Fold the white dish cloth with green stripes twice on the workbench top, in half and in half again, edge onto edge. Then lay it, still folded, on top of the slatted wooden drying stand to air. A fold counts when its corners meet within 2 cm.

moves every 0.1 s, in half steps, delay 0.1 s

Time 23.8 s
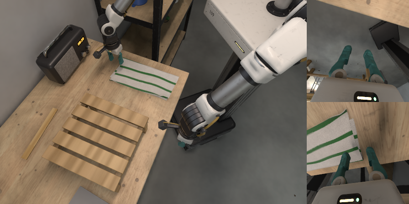C562 R458681400506600497410507542040e514581427 L529667298500600500542500591030e574553319

hold
R502498502500500500500
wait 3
R515504503500500502500
R528512509503500504500
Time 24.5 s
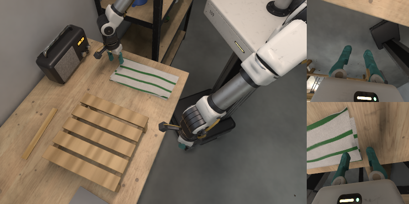C562 R459681400506600497409507541040e514581427 L530667297500600500542500591030e574554319

R545520514503500506500
R552526515503502507500
R548530515503502507500
R537532511
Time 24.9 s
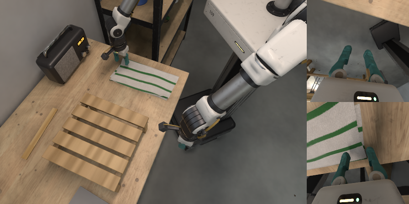C562 R467686403502600499409502542040e515576426 L530667297500600500542500591030e574554319

R520526510
R509520506
R505510507
R506502509
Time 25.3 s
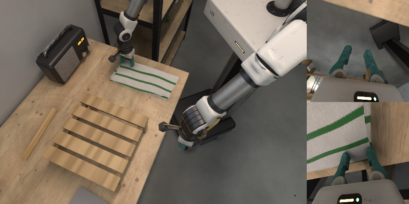C562 R471691404501600500409501542040e515577425 L529667297500600500542500591030e574554319

R506498511500500502500
R509498513
R509498515
R509498517
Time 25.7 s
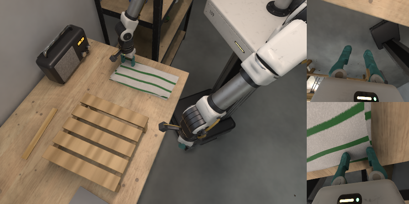C562 R472691406500600500409500542040e515576426 L530667297500600500542500591030e574554319

R507498513
R506498511
hold
hold
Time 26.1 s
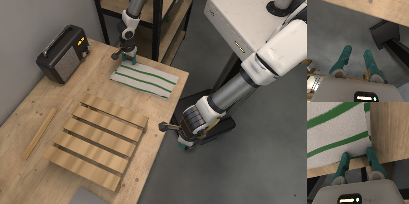C562 R473691409500600500409500542040e515575427 L530667297500600500542500591030e574554319

hold
R502502502
R503504504
R503502507
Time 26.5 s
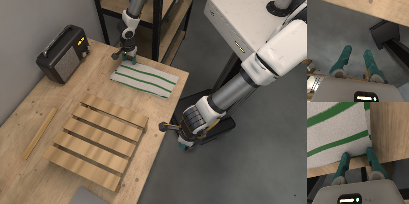C562 R473692409500600500409500542040e515575427 L530667297500600500542500591030e574554319

R506502511
R507502513
R507502513
R507502513
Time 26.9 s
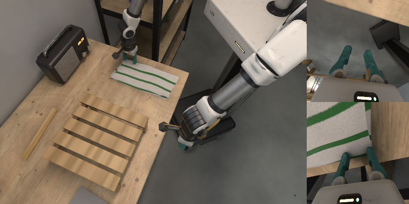C562 R474692411499600500409499542040e515575428 L530667297500600500542500591030e574554319

R506502511
R506502509
hold
hold
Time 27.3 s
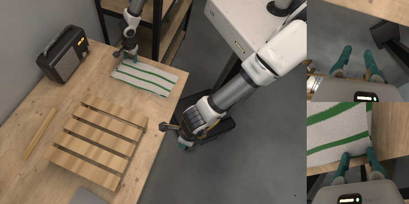C562 R474692412499600500409499542040e515574429 L530667297500600500542500591030e574554319

hold
R503486504
R502468502
R500446498500504500500 L502498508
R499438494500510500500 L499500516
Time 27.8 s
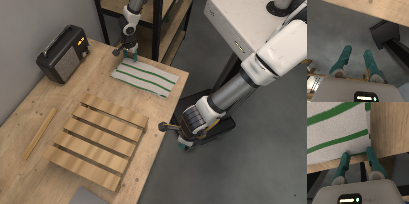C562 R474686412499600500410500543040e516569429 L529667298500600500542500591030e574554319

R493450487498522502500 L495504529
R488470482498530502500 L491508540
R482484481498536502500 L491510549
R482490479499538504500 L488510553500502500500
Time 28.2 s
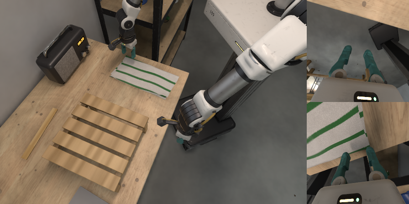C562 R472679408498600500420499559040e518565427 L528669305500600500542500591030e571553322

R483494477499540504500 L488510555
R483494477499540506490 L490510555500502500500
R483494477499540506500 L490510553
R484494479497540505500 L490510553500502500500
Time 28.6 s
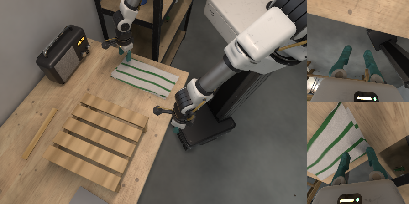C562 R468678404494600500439496580040e519566422 L525671315500600500543500590030e566553327

R483494477497540505500 L490510553
R483494477499540504500 L488510553500502502500
R483494477499540506500 L488510555
R483496477499540506500 L490510555500502500500
